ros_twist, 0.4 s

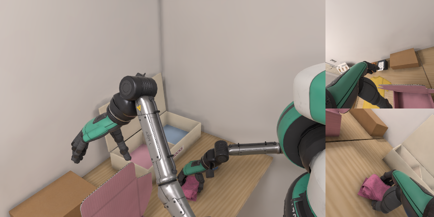R 349 -432 15, 0 0 -100, 98 -20 0, 49, tips 15 16 124, 21 83 125, 4 78 125, -12 79 122, -27 79 109. L 548 -95 430, 0 0 -100, -100 0 0, 96, tips 15 12 123, 21 -106 124, 4 -106 125, -13 -107 122, -28 -104 102. Base. Camera 300 486 913, 14 -85 -50, -99 -15 -3

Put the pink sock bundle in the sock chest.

right_twist: {linear: {x: 0.000, y: 0.000, z: 0.000}, angular: {x: 0.00, y: 0.00, z: 0.00}}
right_gripper: {position: 0.018}
right_thumb: {thumb_x: 0.000, thumb_y: 0.027, thumb_z: 0.000}
right_index: {index_x: 0.000, index_y: -0.037, index_z: 0.000}
right_middle: {middle_x: 0.000, middle_y: -0.037, middle_z: 0.000}
right_ring: {ring_x: 0.000, ring_y: -0.039, ring_z: 0.000}
right_little: {little_x: 0.000, little_y: -0.039, little_z: 0.001}
left_twist: {linear: {x: 0.000, y: 0.000, z: 0.000}, angular: {x: 0.00, y: 0.00, z: 0.00}}
left_gripper: {position: 0.096}
left_thumb: {thumb_x: 0.000, thumb_y: 0.000, thumb_z: 0.000}
left_index: {index_x: 0.000, index_y: 0.000, index_z: 0.000}
left_middle: {middle_x: 0.000, middle_y: 0.000, middle_z: 0.000}
left_ring: {ring_x: 0.000, ring_y: 0.000, ring_z: 0.000}
left_little: {little_x: 0.000, little_y: 0.000, little_z: 0.000}
cmd_vel: {linear: {x: 0.000, y: 0.000}, angular: {z: 0.000}}
